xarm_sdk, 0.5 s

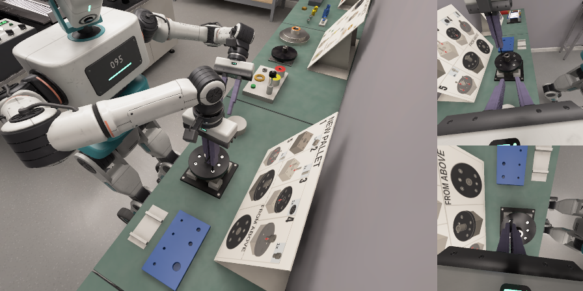R 512 -85 144, 1 0 -100, -100 9 -1, 4. L 452 110 147, 12 -78 -62, -99 -16 0, 30. Base. Camera 710 -409 695, -29 54 -79, 89 46 -1
right.set_servo_cartesian([511.6, -84.6, 144.2, -179.7, 0.1, -94.9])
right.set_gripper_position(29)
left.set_servo_cartesian([451.5, 109.7, 147.2, 179.7, -51.9, -80.8])
left.set_gripper_position(197)
base.move(0.0, 0.0, 0.0)

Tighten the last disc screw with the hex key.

right.set_servo_cartesian([512.4, -84.4, 151.4, -180.0, -0.3, -66.7])
right.set_gripper_position(0)
left.set_servo_cartesian([452.0, 109.6, 147.1, 179.7, -51.9, -80.8])
base.move(0.1, 0.0, 0.0)
